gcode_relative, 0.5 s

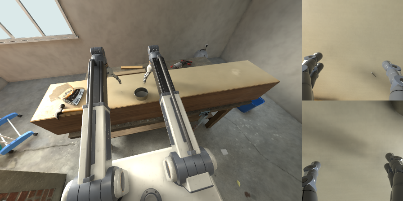R 683 -170 281, 0 0 -100, 0 100 0, 126, tips 0 -75 146, 12 74 147, -12 74 147. L 682 169 301, 0 0 -100, 1 -100 0, 121, tips 0 70 146, 12 -68 147, -12 -68 147. Camera 36 -16 844, 60 -13 -79, -21 -98 0

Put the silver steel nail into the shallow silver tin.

T2 G91 G1 X-16.1 Y-18.8 Z-5.7 A0.0 B0.1 C12.0 S86.3
T2 M100 (thumb) 0.0 -10.0 0.5
T2 M100 (index) 0.0 16.6 0.4
T2 M100 (middle) 0.0 16.6 0.4
